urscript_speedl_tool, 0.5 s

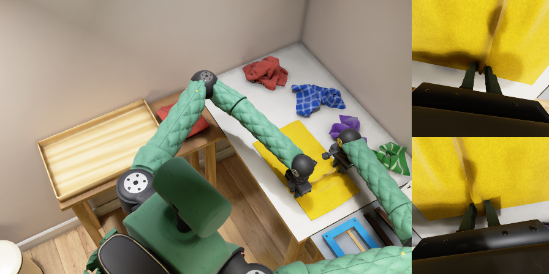R 501 1604 954, 0 100 0, -51 0 86, 22. L 307 1604 839, 0 100 0, 50 0 -86, 21. Base. Camera 1620, -3 82 57, 100 4 0

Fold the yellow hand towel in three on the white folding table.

speedl(in_tool([0.000, 0.001, 0.000, -0.01, 0.01, 0.00]), a=5) # right
rq_move(223) # right
speedl(in_tool([0.000, 0.002, 0.001, 0.00, 0.00, 0.00]), a=5) # left
rq_move(224) # left
set_base([0.000, 0.000, 0.000])
